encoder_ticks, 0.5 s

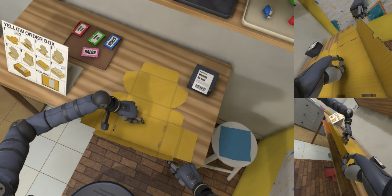R joints -18 65 -8 123 81 -35 -34, 385 -238 816, 15 20 -97, 59 77 25, 0, tips 32 78 94, 29 110 122, 6 40 64, -10 38 58, -22 38 55. L joints 42 29 -52 93 64 -62 -24, 526 46 808, 2 -4 -100, -37 93 -4, 0, tips 32 -78 95, 29 -110 121, 5 -41 64, -10 -37 58, -22 -37 55. Torso joints 676. Base. Camera 223 -83 1812, 40 9 -91, 38 -92 8
1842,2785,1951,3452,2965,1647,1660,0,32,78,94,29,110,122,6,40,64,-10,38,58,-22,38,55,2521,2378,1452,3109,2778,1340,1776,0,32,-78,95,29,-110,121,5,-41,64,-10,-37,58,-22,-37,55,676,0,0,2048

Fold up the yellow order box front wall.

2258,2642,1769,3209,3161,1301,1368,0,32,78,94,29,110,122,6,41,64,-10,38,58,-21,38,55,2524,2375,1441,3100,2770,1327,1777,0,33,-78,95,28,-98,125,5,-41,64,-10,-38,58,-22,-37,54,676,0,0,2048
